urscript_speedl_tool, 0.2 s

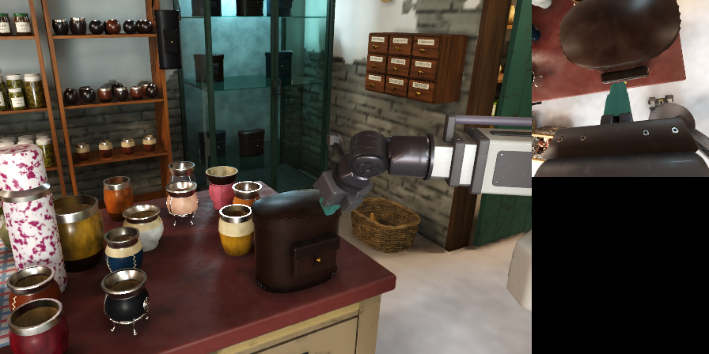R 131 370 848, -28 78 56, 89 0 45, 0. Base. Camera 616, 0 34 94, 100 0 0

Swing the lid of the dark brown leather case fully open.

speedl(in_tool([-0.063, 0.000, 0.079, 0.00, 0.00, 0.00]), a=5)
rq_move(254)
set_base([0.000, 0.000, 0.00])
